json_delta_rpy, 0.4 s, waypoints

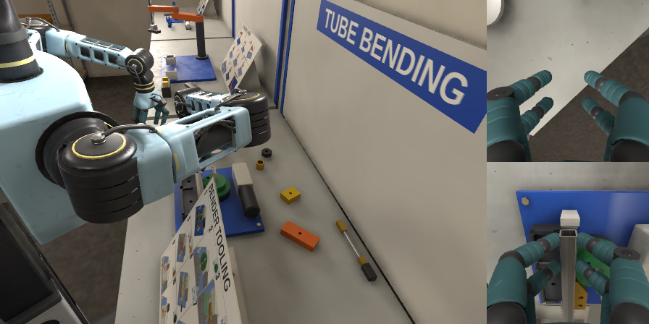R 404 69 93, -2 -3 -100, 86 -51 0, 13, tips 19 -14 130, 19 16 130, -19 15 131, -19 -14 130. L 382 285 149, 0 0 -100, -99 -14 0, 36, tips 19 26 131, 19 -26 131, -19 -26 131, -19 26 131. Base. Camera 0 -564 685, 55 57 -62, 73 -69 2

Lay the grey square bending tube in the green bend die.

{"right": {"position": {"x": -0.1, "y": -2.0, "z": 0.7}, "rotation": {"roll": -0.6, "pitch": 0.5, "yaw": 0.0}, "grip": 0.00, "thumb": {"thumb_x": 0.0, "thumb_y": 19.1, "thumb_z": -9.0}, "index": {"index_x": 0.0, "index_y": -32.0, "index_z": -18.0}, "middle": {"middle_x": 0.0, "middle_y": -33.7, "middle_z": -20.0}, "ring": {"ring_x": 0.0, "ring_y": 31.3, "ring_z": -18.2}}, "left": {"position": {"x": -0.2, "y": 0.1, "z": -0.2}, "rotation": {"roll": 0.1, "pitch": 0.0, "yaw": 0.0}, "index": {"index_x": 0.0, "index_y": 0.4, "index_z": -0.1}, "middle": {"middle_x": 0.0, "middle_y": -0.1, "middle_z": 0.0}, "ring": {"ring_x": 0.0, "ring_y": -0.6, "ring_z": 0.3}}}
